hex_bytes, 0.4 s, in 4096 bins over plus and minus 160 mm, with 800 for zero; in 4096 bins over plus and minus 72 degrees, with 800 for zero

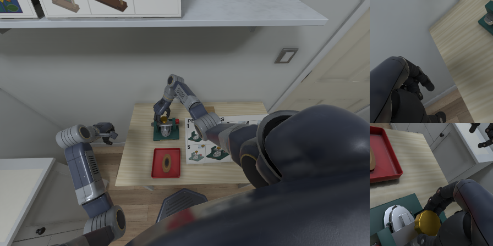R -125 650 455, -1 100 0, -77 0 -64, 33, tips 15 23 124, 24 71 125, 6 71 125, -11 43 56, -22 41 51. L -367 595 298, -8 99 -6, 6 -5 -100, 23, tips 15 -21 124, 15 -73 125, 6 -44 74, -10 -40 66, -21 -39 60. Base. Head -27 57. Camera 788, 0 84 55, 100 0 0

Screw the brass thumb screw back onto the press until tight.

80480587C800800800CFB7F07F780B800800800800800800800800800800800800800800800800800800C4A800800800800800800800800800800800800800800800800800800800800
